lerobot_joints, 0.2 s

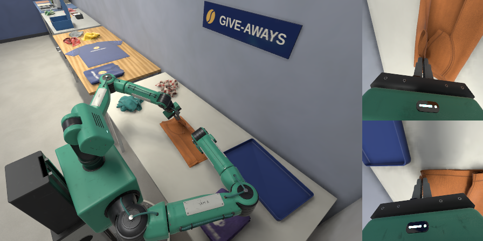R joints 89 28 -94 103 -119 83 -3, 641 -76 44, 45 -6 -89, -88 12 -46, 4. L joints 106 52 -107 113 74 -66 -32, 628 236 94, 45 -6 -89, -88 12 -46, 3. Torso joints 505. Base. Camera 71 -511 950, 45 57 -69, 79 -62 0
{"right_j1.pos": 89.2, "right_j2.pos": 27.5, "right_j3.pos": -94.0, "right_j4.pos": 103.4, "right_j5.pos": -119.2, "right_j6.pos": 83.4, "right_j7.pos": -3.5, "right_grip.pos": 4, "left_j1.pos": 106.0, "left_j2.pos": 51.8, "left_j3.pos": -107.5, "left_j4.pos": 112.9, "left_j5.pos": 74.1, "left_j6.pos": -65.7, "left_j7.pos": -32.2, "left_grip.pos": 3, "t1.pos": 504.9, "forward.pos": 0.0, "left.pos": 0.0, "turn_left.pos": 0.0}

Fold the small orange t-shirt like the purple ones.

{"right_j1.pos": 88.8, "right_j2.pos": 27.7, "right_j3.pos": -96.1, "right_j4.pos": 106.7, "right_j5.pos": -125.5, "right_j6.pos": 83.0, "right_j7.pos": 1.0, "right_grip.pos": 3, "left_j1.pos": 103.9, "left_j2.pos": 55.1, "left_j3.pos": -108.9, "left_j4.pos": 119.2, "left_j5.pos": 64.4, "left_j6.pos": -63.0, "left_j7.pos": -25.7, "left_grip.pos": 3, "t1.pos": 505.4, "forward.pos": 0.0, "left.pos": 0.0, "turn_left.pos": 0.0}
